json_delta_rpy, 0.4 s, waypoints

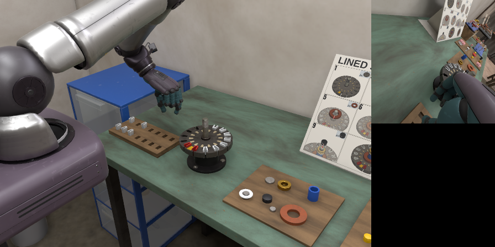R 546 159 109, 0 -1 -100, 32 -95 1, 16, tips 15 25 125, 15 68 126, 6 44 74, -10 40 66, -22 39 60. Base. Camera -128 -538 592, 64 60 -48, 66 -75 -6

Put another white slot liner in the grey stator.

{"arm": {"position": {"x": -9.9, "y": 48.6, "z": -7.9}, "rotation": {"roll": 0.2, "pitch": 0.2, "yaw": 32.4}, "thumb": {"thumb_x": -0.3, "thumb_y": -0.3, "thumb_z": 0.2}, "index": {"index_x": -0.2, "index_y": -0.4, "index_z": 0.0}, "middle": {"middle_x": -0.1, "middle_y": 0.4, "middle_z": -0.3}, "ring": {"ring_x": -0.1, "ring_y": -0.1, "ring_z": -0.5}, "little": {"little_x": 0.2, "little_y": -0.1, "little_z": 0.1}}}
